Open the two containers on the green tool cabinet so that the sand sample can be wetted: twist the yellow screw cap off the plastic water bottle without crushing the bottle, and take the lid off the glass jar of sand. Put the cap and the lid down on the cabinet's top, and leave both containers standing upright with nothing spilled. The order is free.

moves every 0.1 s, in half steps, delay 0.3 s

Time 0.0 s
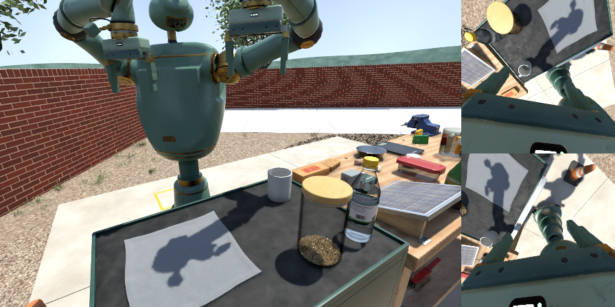C520 R433517410501600500404501528110e374467453 L513508389500600499404500528110e556480441

hold
L506508495
L515520487
R500500502 L530538473
L541554460
L548564451
R500498500 L552570449
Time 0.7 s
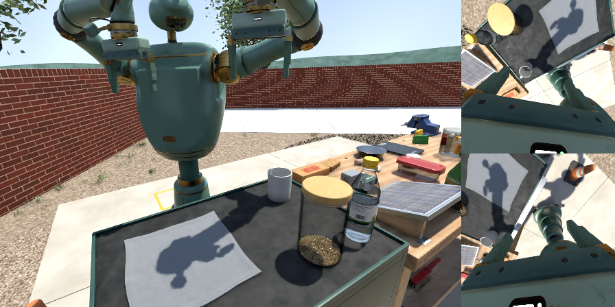C520 R432517410501600500404501528110e374467453 L514510387500600499404500528110e557481440

L554572449
L554570449
L553570447
L551572447
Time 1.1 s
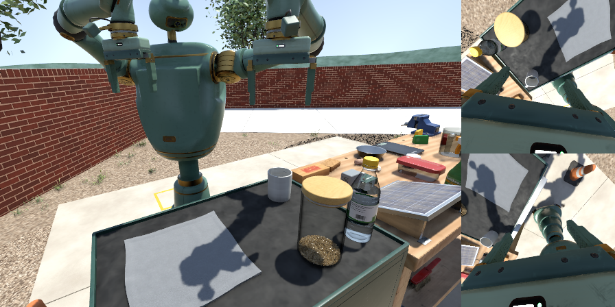C520 R432517410501600500404501528110e374467453 L524524377500600500404500528110e557489439

L550570449
L550566451
L541552460
L528536471
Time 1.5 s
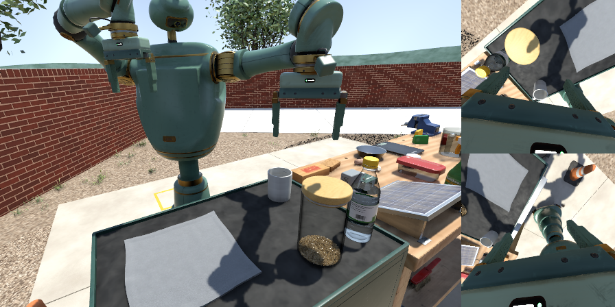C520 R433517410501600500404501528110e374467453 L537542364500600500404499529110e555495435

L516520482
L505508493
L500500500500500500500
hold
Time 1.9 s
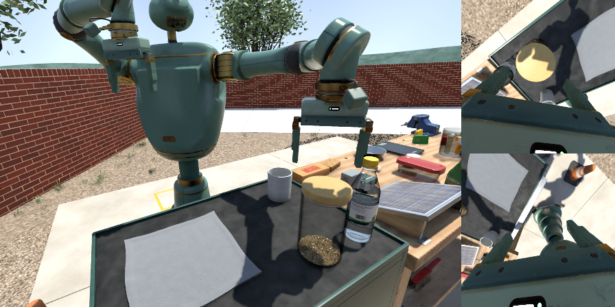C520 R433517410501600500404501528110e374467453 L545553356500600500404500529110e550499429

hold
hold
hold
hold
L498498502
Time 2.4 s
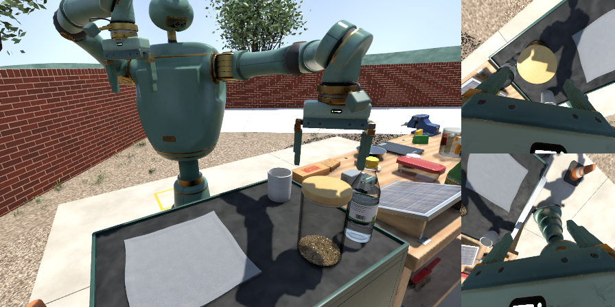C520 R432517410501600500404501528110e374467453 L545553356500600500404500529110e549500428

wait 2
L500502500
L500518498
L500536496
L502544496
L502544498
L500540500
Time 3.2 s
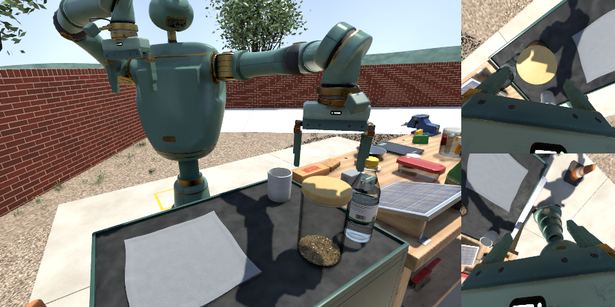C520 R432517410501600500404501528110e374467453 L545555355500600500404500529110e549500428

L498534502
L498518502
hold
hold
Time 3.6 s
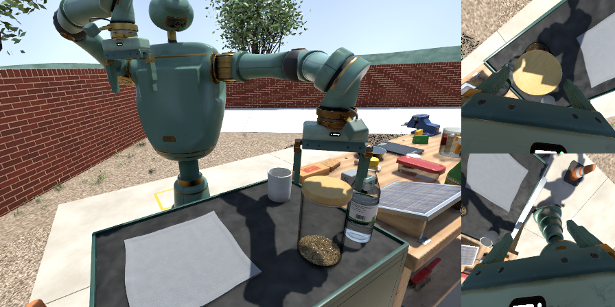C520 R433517410501600500404501528110e374467453 L546565354500600500404499529110e548504427

L500498500500500500482
hold
hold
hold
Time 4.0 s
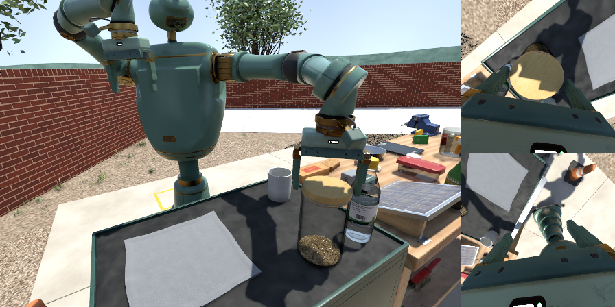C520 R432517410501600500404501528110e374467453 L545567355500600500404500529110e548505427

hold
hold
L500496502500500498490
L500482502
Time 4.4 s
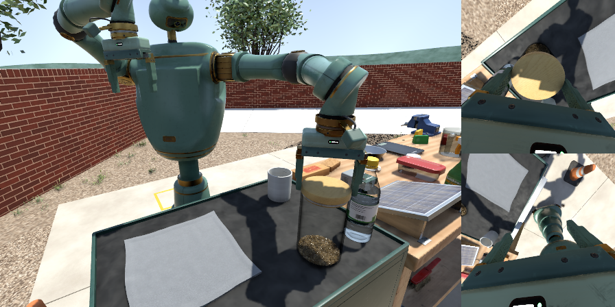C520 R432517410501600500404501528110e374467453 L545567354499600500404499529099e547505427

L500468502500500500500
L500464500
L500466500
L498480502
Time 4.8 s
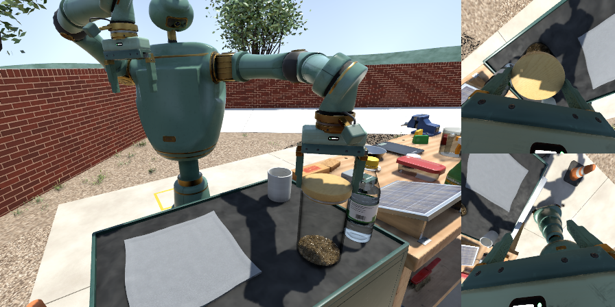C520 R433517410501600500404501528110e374467453 L546565355500600500404500529098e548505427

L498492502
hold
hold
L485496509
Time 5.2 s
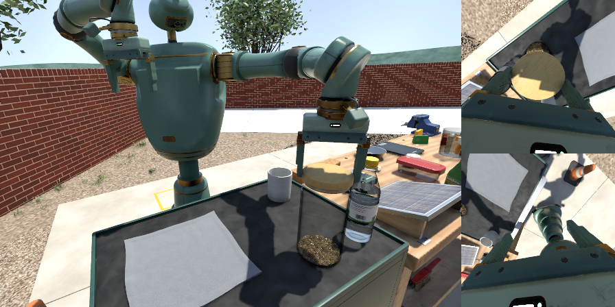C520 R432517410501600500404501528110e374467453 L545559355500600500404500529098e548503427

L468494521e520490518
L449492535e526486526
L432494546
L422500551
L420512551
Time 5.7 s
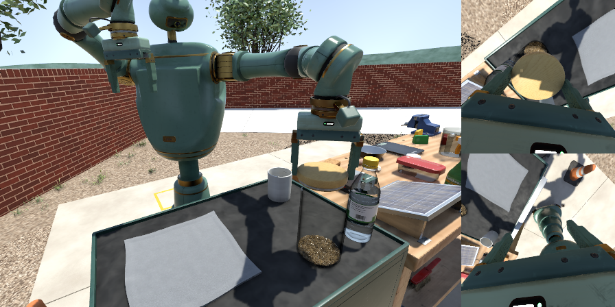C520 R433517410501600500404501528110e374467453 L542559357501600500404501529098e550501429

L426534547
L435558540
L454578528
L469588517
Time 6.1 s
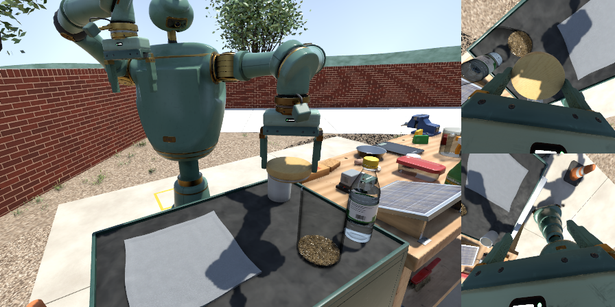C520 R432517410501600500404501528110e374467453 L526559367501600499404501528098e555501434

L481594508
L486596503
L490596503
L496590502
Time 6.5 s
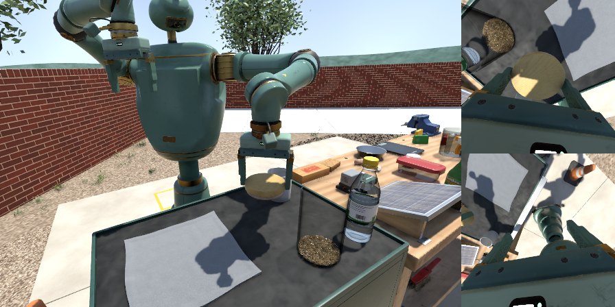C520 R432517410501600500404501528110e374467453 L516573373501600501404500528098e554505433

L498574500e481524488
L500556500
L500538500
L500524502
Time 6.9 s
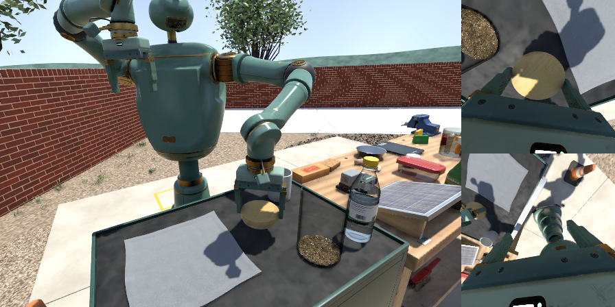C520 R432517410501600500404501528110e374467453 L513597373500600501404500529098e550513430

L500510502
hold
hold
R500500500500544500460 L500502500500500498514
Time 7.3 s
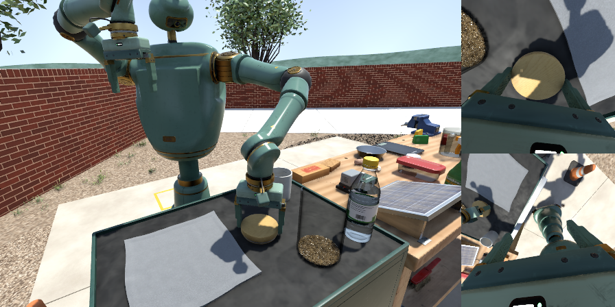C520 R432517410501600500404501528110e374467453 L513606373500600500404500529098e547517428

R500500500500590500460 L498496500
R500498500500604500461 L500480502
R500498502500606500500 L506462503498500500500
R500498504500606500500 L519452514486496501500
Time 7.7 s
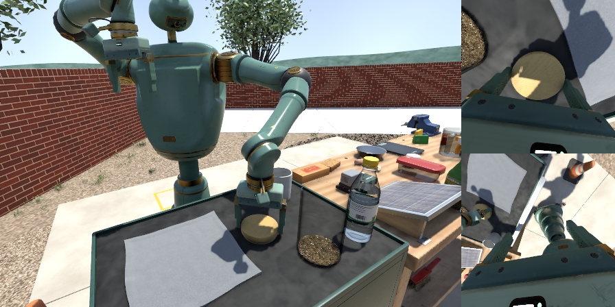C520 R432517410501600500409501541095e374467453 L513606373500600500404500529110e547517428

R500500504500604500500 L533448527474492502500
R500500504500604500500 L543452532468490503500
R500498502500606500500 L549460530466490503500
R498498500500606500500 L552464523464490505500
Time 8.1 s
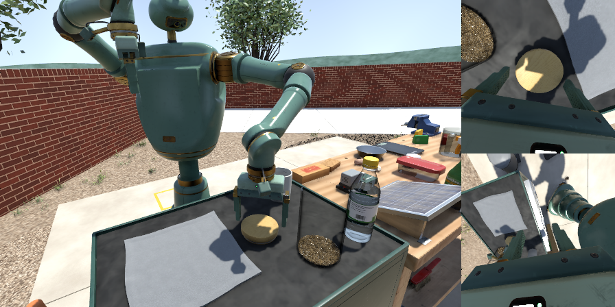C520 R432517410501600500467500595056e374467453 L515599374500600495404501527110e552513432

R498500500500604500500e497510494 L558468519464492505500
R500500500500604500500 L564470514466490503500
R500500502500606500500 L567470512466490503500
R500500502500606502500 L569470510464490503500
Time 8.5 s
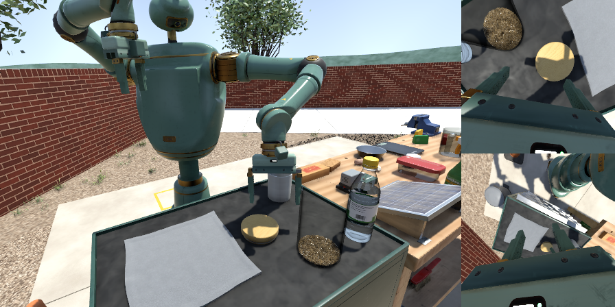C520 R432517410501600500546499589056e374468453 L525590381499595470402505519110e567508451

R500500502500604502500 L571470510464490503500
R500500500500604500500 L571470508464490503500e515492575
R500500500500606500500 L569472506464490503500e511506575
R500498500500606500500 L567476506464490501500
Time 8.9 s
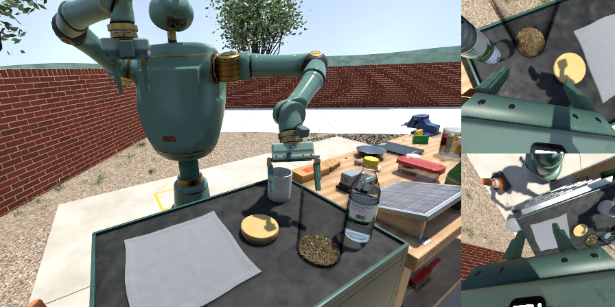C520 R432517410501600500596499527056e373470452 L540583383499584445401506510110e574504469

R500498500500604500500 L567478508464490501500
R500500502500604500500 L565480508464490503500
R498500502500606500500 L559484509464492503500
R498500502500606500500e497512494 L553490507464492503500
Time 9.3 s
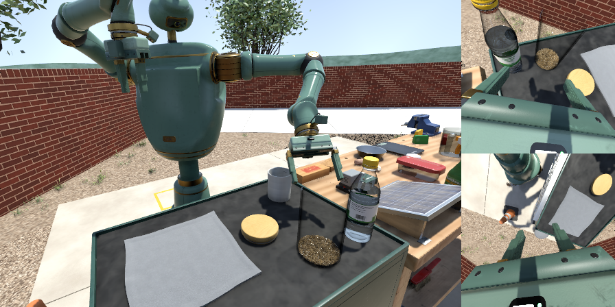C520 R433517410501600500591499458056e373471451 L554578385502568427400505502110e576505486

R500500500500604500500 L544496502468492503500
R500500500502604500500 L527504488478494500500
R500500500502604500500 L514510477490496499500
R498500498500606500500 L506506481
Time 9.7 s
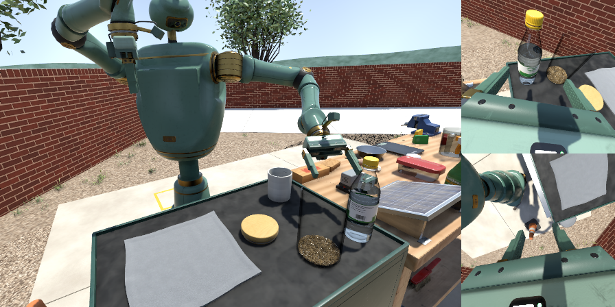C520 R433517410501600499522499403056e373473451 L570574387507544410400501493110e573520502

R500500500500598500500e499516494
R500498504500560500500 L500498502500500500500
hold
R498500500500502500500
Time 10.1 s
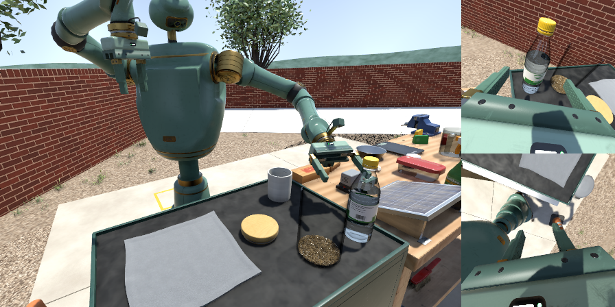C520 R432517410501600500445500417056e372476450 L573576383510534407401500490110e569532503

hold
R500500500
hold
R500498502
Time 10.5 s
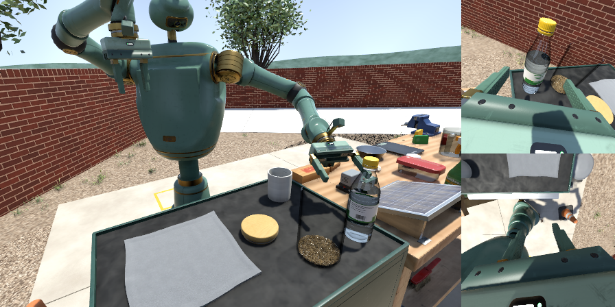C520 R432517410501600499424501434056e372477449 L574576383510534407401500490110e569532503

hold
hold
R498498502
hold
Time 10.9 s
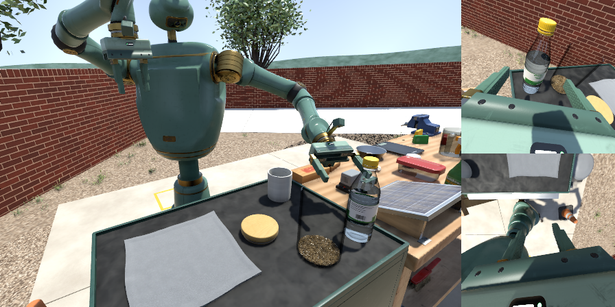C520 R433517410501600500425501434056e373477449 L574576383510534407401500490110e569532503

hold
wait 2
Le506490495
Le509480493
Le509480491
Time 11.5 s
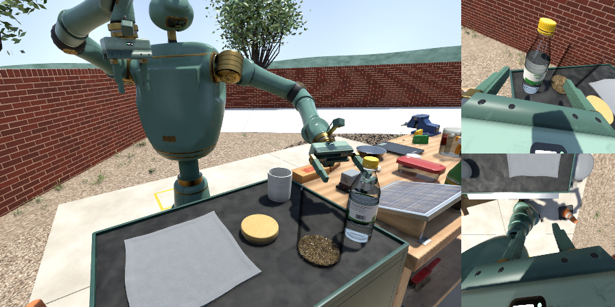C520 R432517410501600500425501434056e372477449 L574576383510534407401500490110e569532503

Le509478491
Le509478489
Le509478489
Le509476487
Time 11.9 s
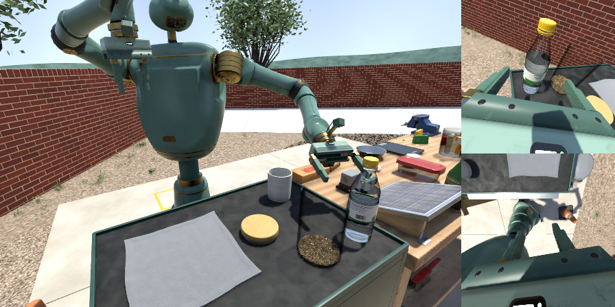C520 R432517410501600500425501434056e372477449 L574576383510534407401500490110e570529502

R500498500 L500498500e511470483
Le510468481
Le510466479
Le510464475
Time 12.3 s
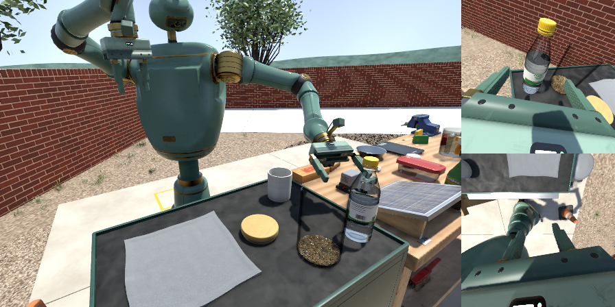C520 R432516410501600500425501434056e372477449 L574576383510534407401500490110e573524500

Le508466475
Le507460471
L502498502e507458467
Le505462467
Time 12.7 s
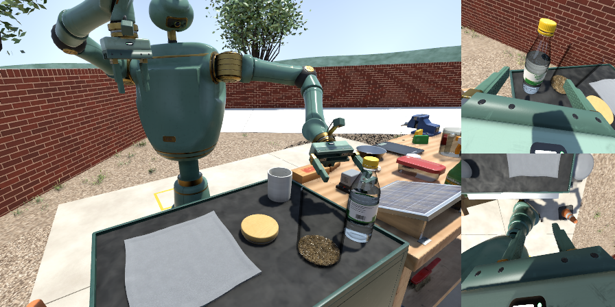C520 R432516410501600500425501434056e373477449 L574576383509534407400500490110e575516495

Le503470470
Re500496500 Le501472470
Re500500500 L500498500e499472468
L500500498500500500465e497476468
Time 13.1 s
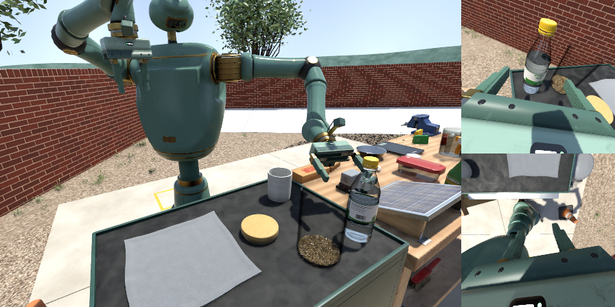C520 R432517410501600500425501434056e373477449 L574576383509535407400500490110e576508488

L501504486
L503510472
L508516451
L510522437
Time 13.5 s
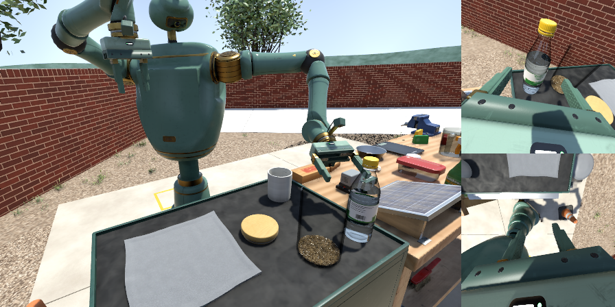C520 R432516410501600500425501434056e373477449 L574576383509535407400500490086e576501482

L510524437
L509522443
L506516457
L503510470
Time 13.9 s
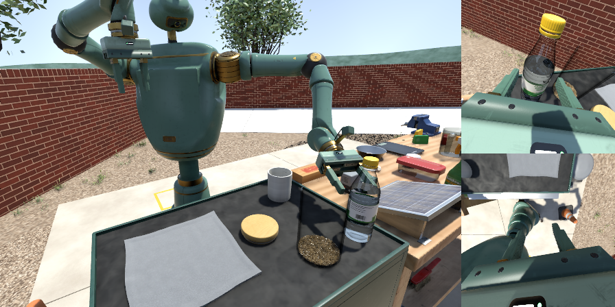C520 R433516410501600500425501434056e373477449 L575580371509534406400500490075e574505471

L503504484
hold
hold
hold
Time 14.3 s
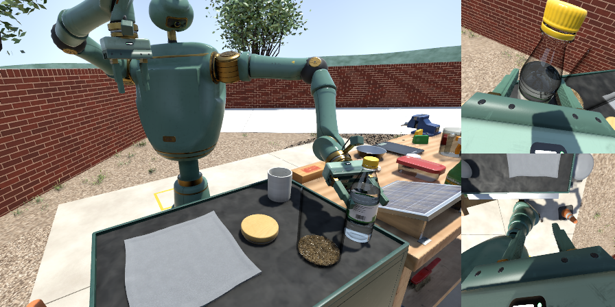C520 R432516410501600500425501434056e373477449 L576583362509534406400500490075e571509461

hold
L500500500500500500495
hold
L498500500500500500495
L498498502500500500495
L500498502500500500495
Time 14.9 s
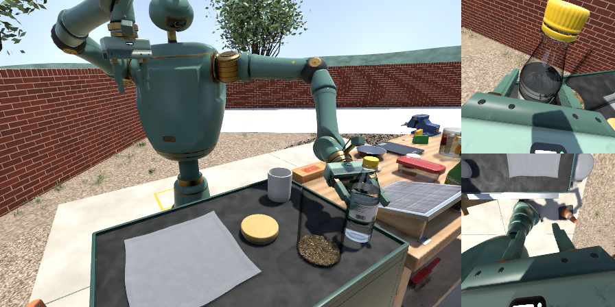C520 R432516410501600500425501434056e373477449 L577583361509534407400500490072e571509461

L500498500500500500495
L500498500500500498495
hold
hold
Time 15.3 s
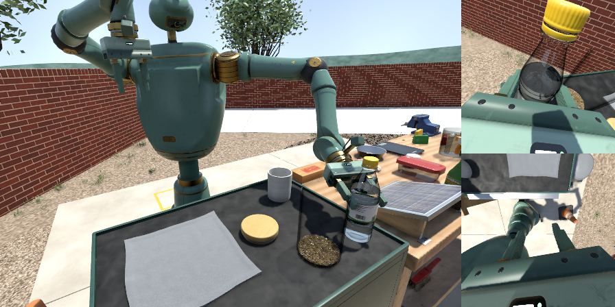C520 R432516410501600500425501434056e373477449 L576583361509534407400500490063e571509461

L500500500500500500495
hold
L498500502500500500505
hold
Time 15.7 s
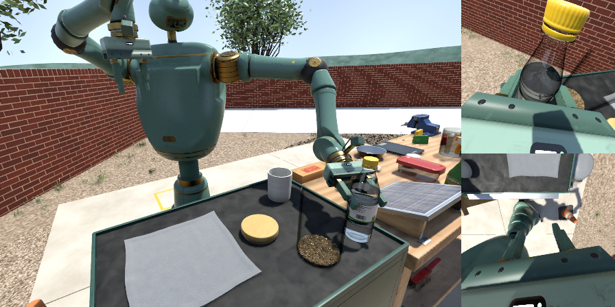C520 R432516410501600500425501434056e373477449 L576583361509534407400500490061e571509461

L500496500
L500486500
L498472500
L498458502
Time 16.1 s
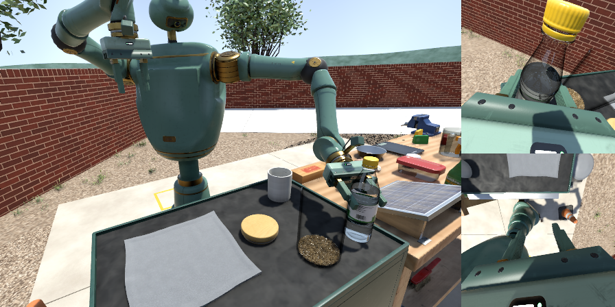C520 R433516410501600500425501434056e373477449 L576583361509534407400500490060e571509461

L500452502
L498460502
L498472500
L500486500498500500500
